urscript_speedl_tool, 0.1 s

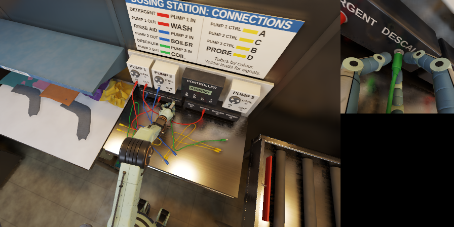R -9 943 589, 36 31 88, 93 -12 -35, 23, tips 0 -19 146, 17 10 146, -17 10 147. Base. Camera 1909, -2 88 48, 100 2 0

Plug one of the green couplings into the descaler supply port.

speedl(in_tool([0.000, 0.000, 0.000, 0.00, 0.00, 0.00]), a=5)
rq_move(219)
set_thumb([0.000, 0.025, 0.000])
set_index([-0.026, -0.012, 0.000])
set_middle([0.026, -0.006, -0.001])
set_base([0.000, 0.000, 0.00])
